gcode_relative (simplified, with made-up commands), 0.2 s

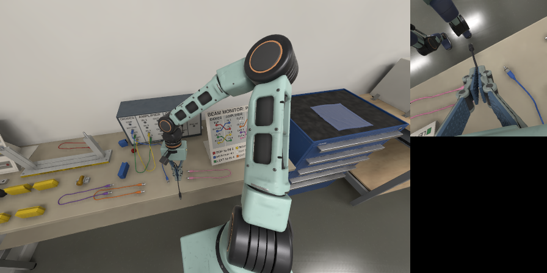R 358 153 94, -22 6 -97, 25 97 0, 2. Base. Head -14 46. Camera -2 115 707, 68 -17 -72, -25 -97 0

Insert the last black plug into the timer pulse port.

G91 G1 X20.0 Y9.5 Z1.4 A0.9 B3.2 C-13.0 S0.0
